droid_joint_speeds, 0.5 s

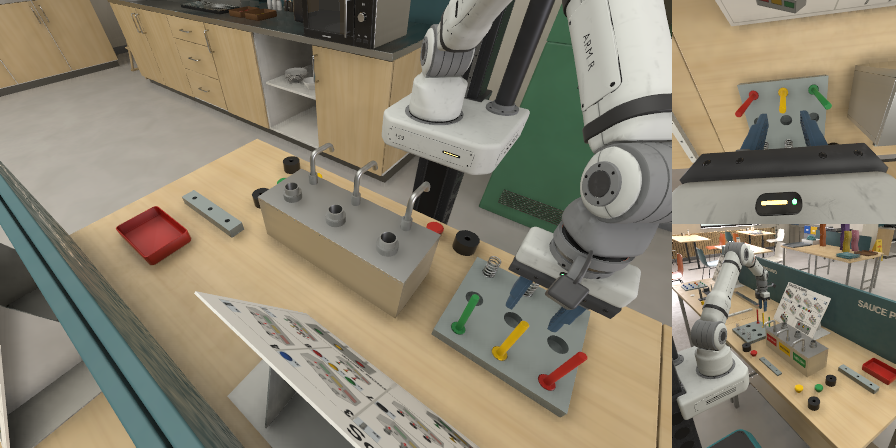R joints -38 47 79 1 55 39, 560 397 166, -1 0 -100, -1 -100 0, 45. Torso joints 580. Base. Camera 903 322 556, -55 -46 -70, -63 78 -2

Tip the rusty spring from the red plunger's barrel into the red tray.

[0.24, -0.11, 0.07, 0.37, 0.24, 0.00, 0.55, 0.000, 0.000, 0.000, 0.000]
